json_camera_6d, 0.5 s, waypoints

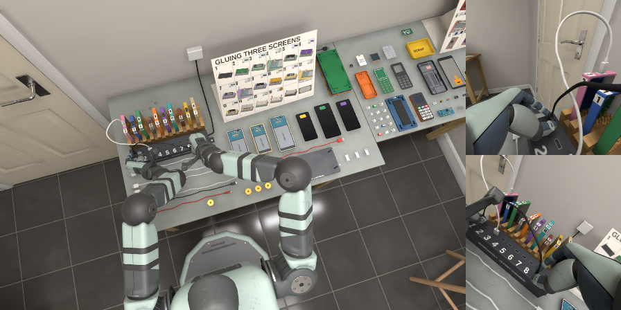R -150 -23 1140, -27 32 91, -28 -93 25, 1, tips 13 29 104, 13 48 105, 6 38 53, -8 36 47. L -383 -5 1201, -24 -57 78, 96 -27 10, 5, tips 12 -26 104, 13 -50 105, 5 -38 53, -8 -36 47. Base. Camera 1253, 2 -26 -96
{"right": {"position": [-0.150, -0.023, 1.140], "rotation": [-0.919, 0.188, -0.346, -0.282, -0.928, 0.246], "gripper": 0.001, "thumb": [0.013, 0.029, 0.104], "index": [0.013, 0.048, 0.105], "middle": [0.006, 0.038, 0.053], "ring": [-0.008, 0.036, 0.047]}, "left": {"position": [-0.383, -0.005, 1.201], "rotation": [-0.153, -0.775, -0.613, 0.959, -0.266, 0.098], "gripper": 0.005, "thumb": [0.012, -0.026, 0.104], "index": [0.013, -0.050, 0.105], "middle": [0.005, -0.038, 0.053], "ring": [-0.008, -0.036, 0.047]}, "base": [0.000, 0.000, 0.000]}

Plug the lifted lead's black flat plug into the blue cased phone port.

{"right": {"position": [-0.151, -0.023, 1.139], "rotation": [-0.919, 0.187, -0.346, -0.282, -0.928, 0.246], "gripper": 0.000, "thumb": [0.013, 0.036, 0.102], "index": [0.014, 0.040, 0.103], "middle": [0.006, 0.038, 0.053], "ring": [-0.008, 0.035, 0.048]}, "left": {"position": [-0.383, 0.000, 1.210], "rotation": [-0.160, -0.779, -0.606, 0.959, -0.268, 0.092], "gripper": 0.001, "thumb": [0.016, -0.053, 0.092], "index": [0.019, -0.024, 0.093], "middle": [0.005, -0.038, 0.053], "ring": [-0.008, -0.035, 0.048]}, "base": [0.000, 0.000, 0.000]}
